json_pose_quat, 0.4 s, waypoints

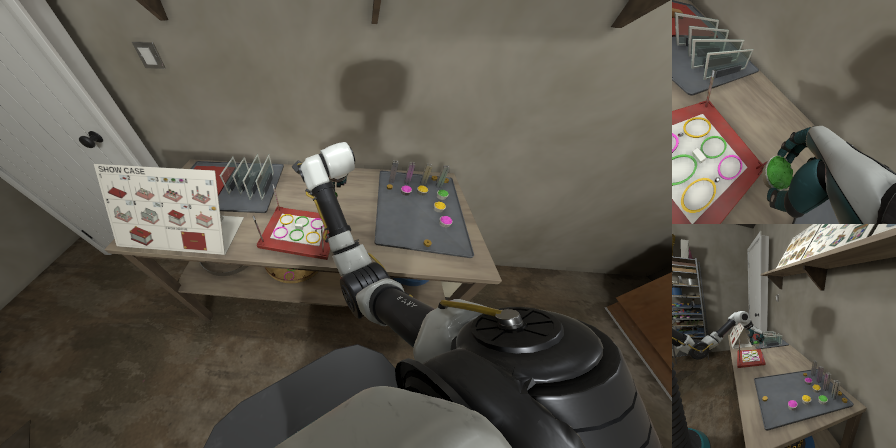R 594 -287 192, -1 0 -100, 93 -38 -1, 43, tips 15 17 124, 24 76 125, 6 74 125, -10 41 59, -22 40 54. Base. Camera 67 -39 691, 60 -30 -74, -45 -89 0
{"arm": {"position": [0.594, -0.287, 0.192], "rotation": [0.002, -0.829, -0.559, 0.007], "gripper": 0.043, "thumb": [0.015, 0.017, 0.124], "index": [0.024, 0.076, 0.125], "middle": [0.006, 0.074, 0.125], "ring": [-0.010, 0.041, 0.059], "little": [-0.022, 0.040, 0.054]}, "base": [0.000, 0.000, 0.000]}

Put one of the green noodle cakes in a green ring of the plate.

{"arm": {"position": [0.645, -0.221, 0.173], "rotation": [-0.001, -0.732, -0.681, 0.000], "gripper": 0.028, "thumb": [0.015, 0.023, 0.123], "index": [0.023, 0.073, 0.124], "middle": [0.006, 0.073, 0.125], "little": [-0.021, 0.040, 0.055]}}
